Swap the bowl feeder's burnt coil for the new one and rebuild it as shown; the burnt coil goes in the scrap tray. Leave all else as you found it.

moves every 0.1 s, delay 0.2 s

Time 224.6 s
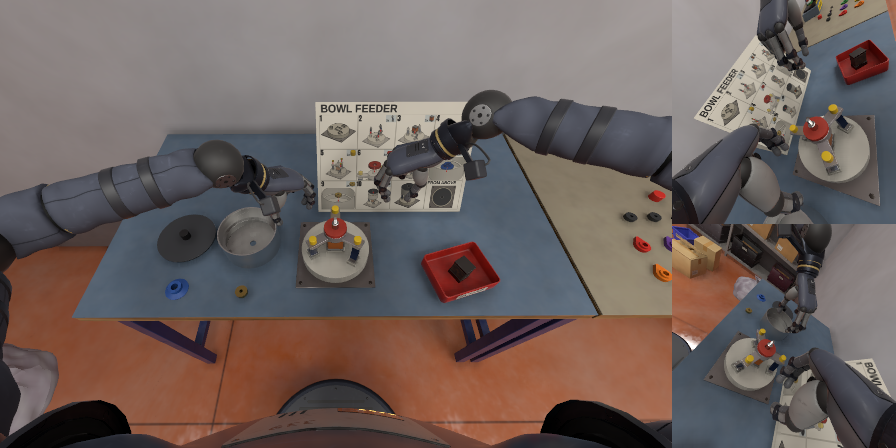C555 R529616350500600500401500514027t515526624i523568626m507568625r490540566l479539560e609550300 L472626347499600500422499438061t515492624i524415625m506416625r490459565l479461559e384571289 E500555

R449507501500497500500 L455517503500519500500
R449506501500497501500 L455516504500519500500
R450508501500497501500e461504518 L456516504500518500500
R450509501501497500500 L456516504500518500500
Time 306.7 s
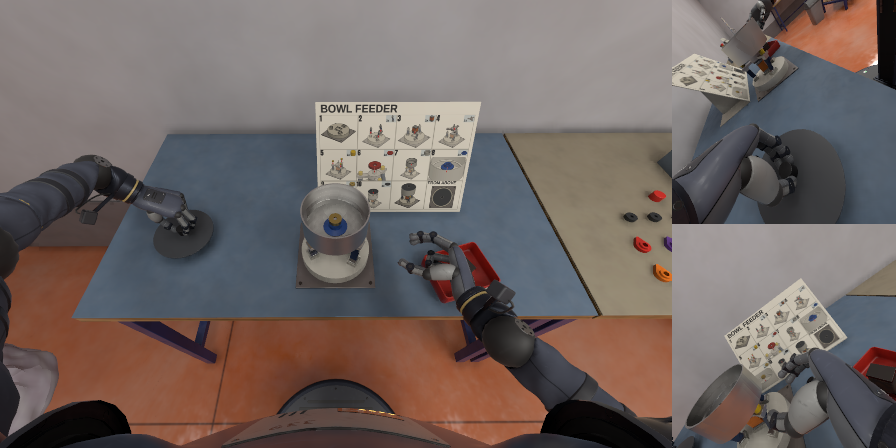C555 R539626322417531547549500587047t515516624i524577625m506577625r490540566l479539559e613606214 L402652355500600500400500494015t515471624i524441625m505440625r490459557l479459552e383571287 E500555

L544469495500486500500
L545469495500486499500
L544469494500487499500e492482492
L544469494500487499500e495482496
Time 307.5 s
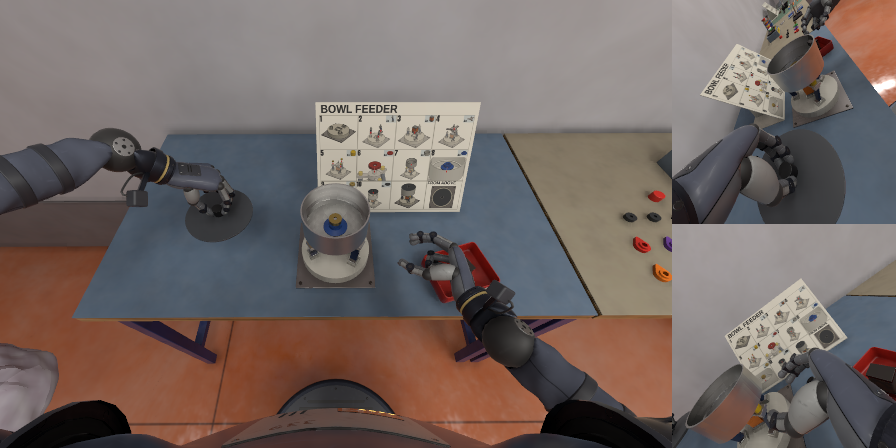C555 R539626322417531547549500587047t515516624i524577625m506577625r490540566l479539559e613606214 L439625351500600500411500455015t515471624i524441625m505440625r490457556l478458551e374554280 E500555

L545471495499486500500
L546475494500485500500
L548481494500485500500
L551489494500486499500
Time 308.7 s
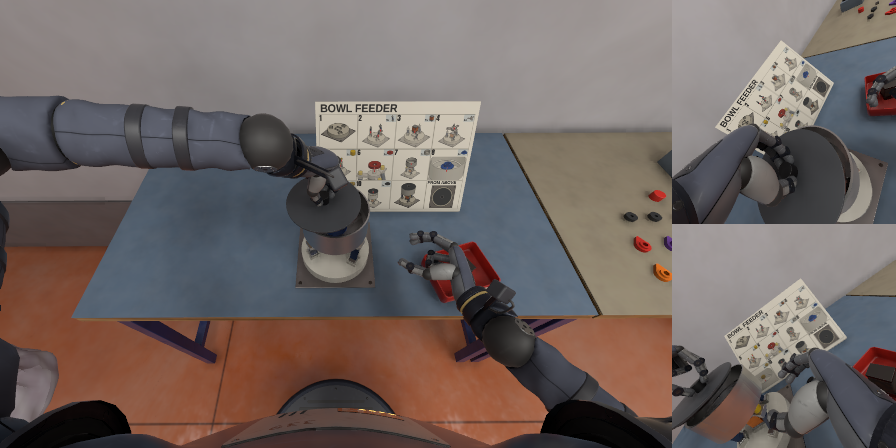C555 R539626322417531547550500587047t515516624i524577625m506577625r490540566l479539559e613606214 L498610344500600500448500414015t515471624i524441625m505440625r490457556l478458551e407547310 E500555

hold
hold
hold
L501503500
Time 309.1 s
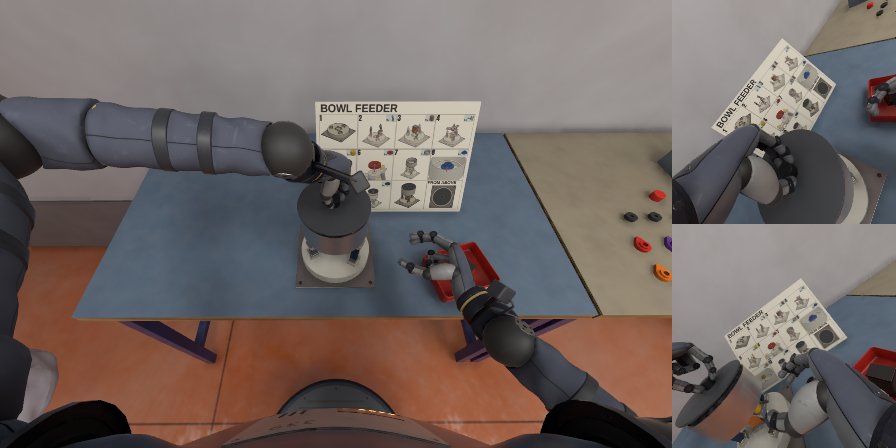C555 R539626322417531547549500587047t515516624i524577625m506577625r490540566l479539559e613606214 L500611344500600500450500413015t515471624i524441625m505440625r490457556l478458551e409547311 E500555

L502506500501500499500e502501501
L501507500
L500506500
L500504500
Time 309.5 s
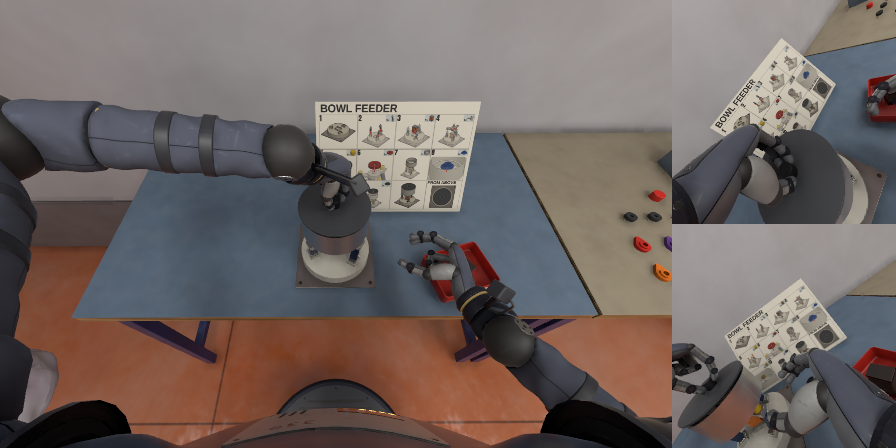C555 R539627322417531547549500587047t515516624i524577625m506577625r490540566l479539559e613606213 L501614344501600501450501413015t515471624i524441625m505440625r490457556l478458551e409549311 E500555

hold
hold
L500501500500499500500t501489497i499506498m500505498
L500500500t501500500i500500501m500501500
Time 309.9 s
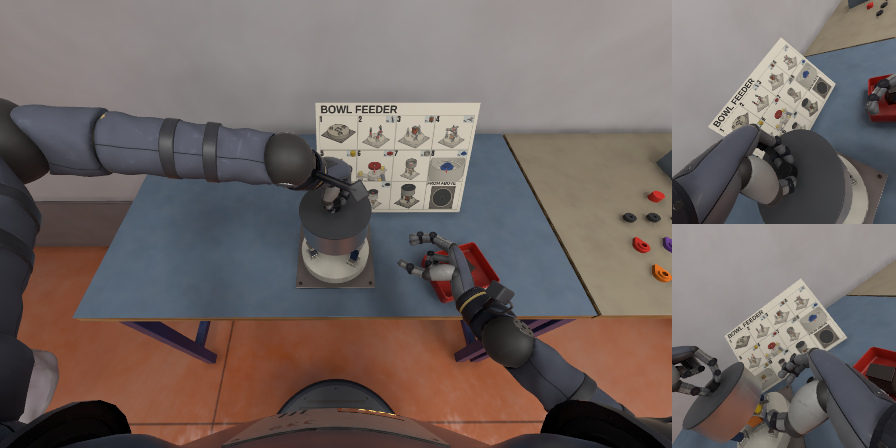C555 R539627322417531547549500587047t515516624i524577625m506577625r490540566l479539559e613606214 L501615344501600501451501413015t514471624i524441625m505440625r490457556l478458551e409549311 E500555

Lt500502500i500498500m500499500
L500498500t500502500i500497500m500497500
L499489500t500503499i500496499m500496499
L497479499t500507500i500490500m500490500r500501502l500501501
L483476496t500510500i500487500m500488500r500504503l501503503
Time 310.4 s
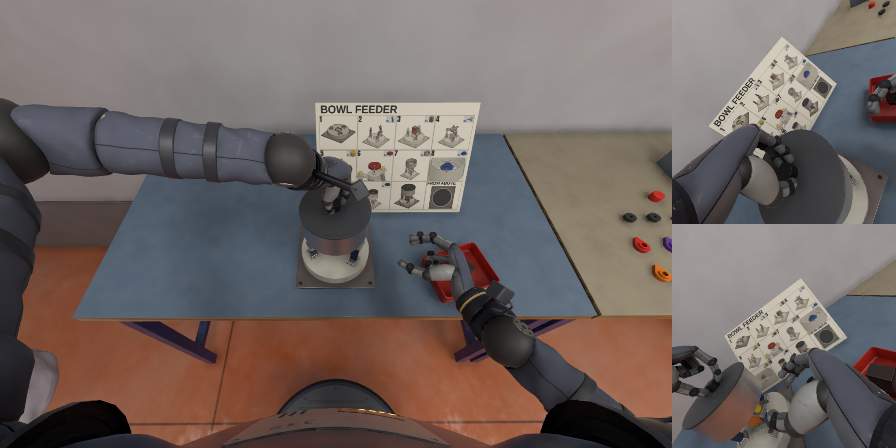C555 R539627322417531547549500587047t515516624i524577625m506577625r490540566l479539559e613606213 L501614344501600501451501413021t514474624i524439626m505437626r490457556l478458551e409548311 E500555

L468480492t500506500m501490500r500501505l501502505
L458486490499501500500r500501504e462488475
L454491488r500499505l500500502
L453493488i499499500r500501505l500499503
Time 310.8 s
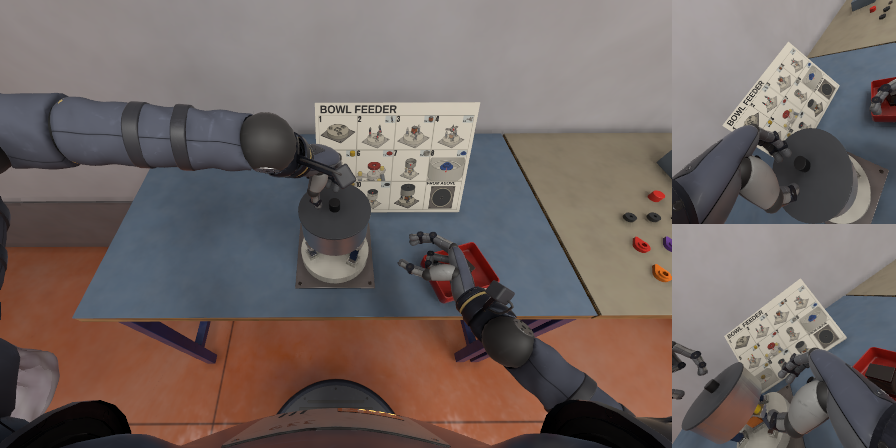C555 R539627322417531547549500587047t515516624i524577625m506577625r490540566l479539559e613606214 L491605342501600501451501413041t514482624i524426625m506425625r490459560l479461555e397543304 E500555

L453494488500500501500t501500501
L454494489r500500502
L458494489499500501500r500500501l500500501
L467495492e478498469
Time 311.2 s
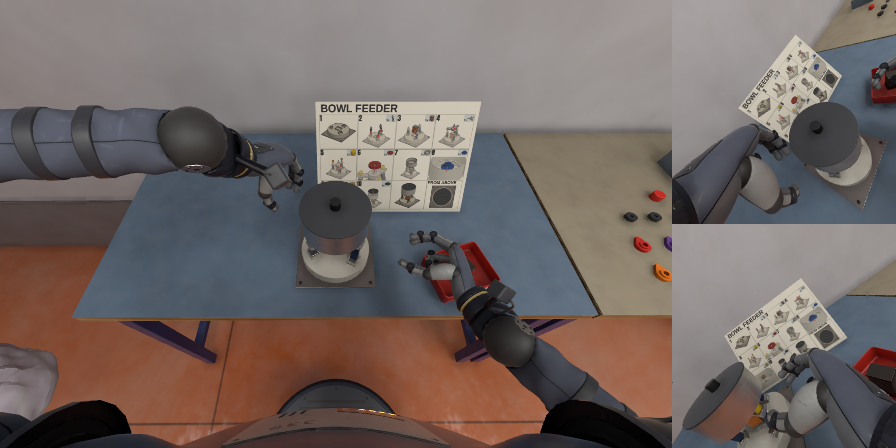C555 R539626322417531547549500587047t515516624i524577625m506577625r490540566l479539559e613606214 L468601336501600501450501413042t515482624i523425625m506424625r490460565l478460558e380542288 E500555

L478497495l500501501e487497479
L490498498
hold
Ll501500501
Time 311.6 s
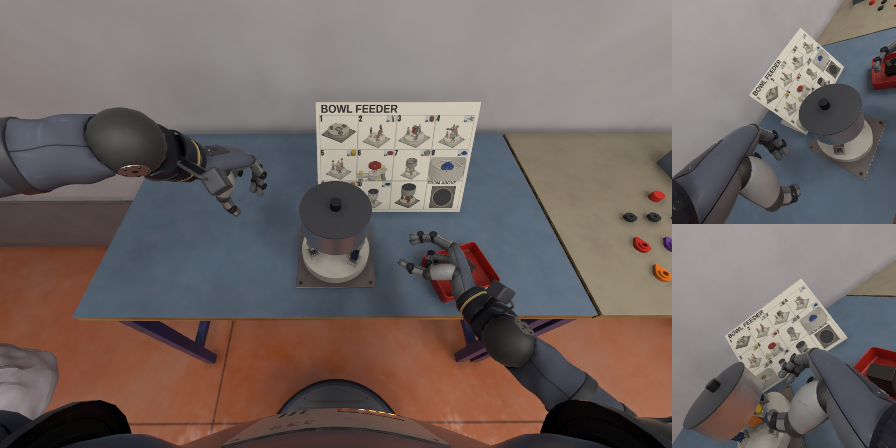C555 R539626322417531547549500587047t515516624i524577625m506577625r490540566l479539559e613606214 L458600334500600500450500413042t515482625i523425625m506424625r490460566l478460559e373542278 E500555

hold
hold
hold
hold
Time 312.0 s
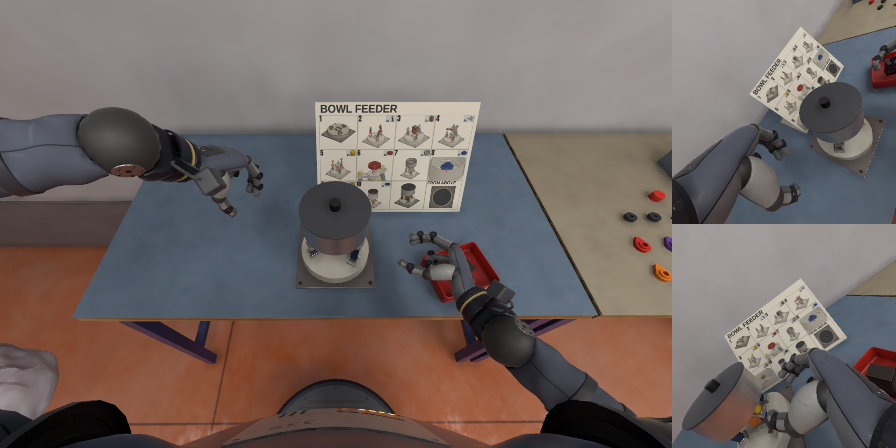C555 R539626322417531547549500587047t515516624i524577625m506577625r490540566l479539559e613606214 L458600334500600500450500413042t515482625i523425625m506424625r490460566l479461560e373542278 E500555

L500500500
hold
hold
hold
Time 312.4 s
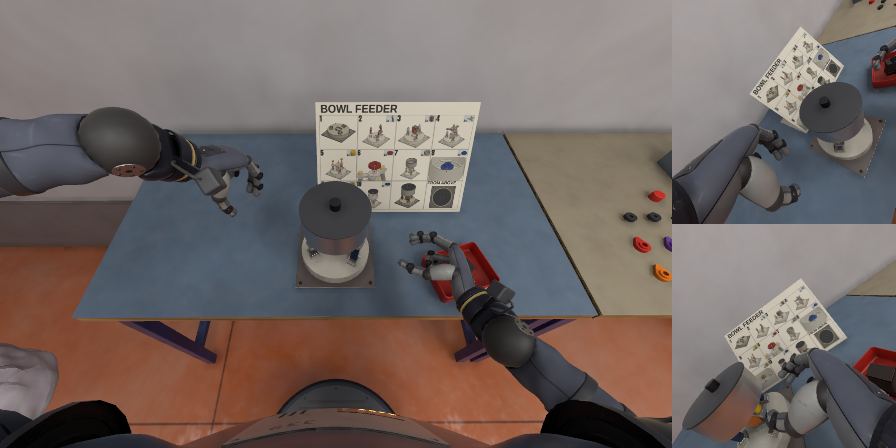C555 R539626322417531547549500587047t515516624i524577625m506577625r490540566l479539559e613606214 L458600334500600500450500413042t515482625i523425625m506424625r490460566l479461560e373542278 E500555

hold
hold
hold
hold
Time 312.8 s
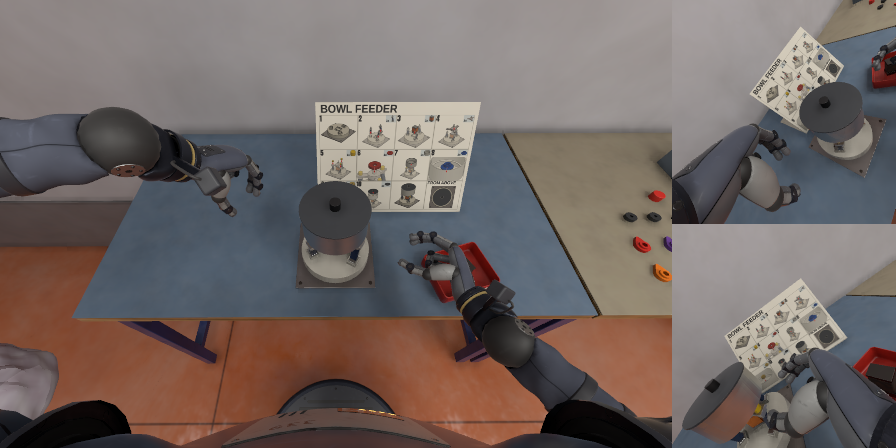C555 R539626322417531547549500587047t515516624i524577625m506577625r490540566l479539559e613606214 L458600334500600500450500413042t515482625i523425625m506424625r490460566l479461560e373542278 E500555

done
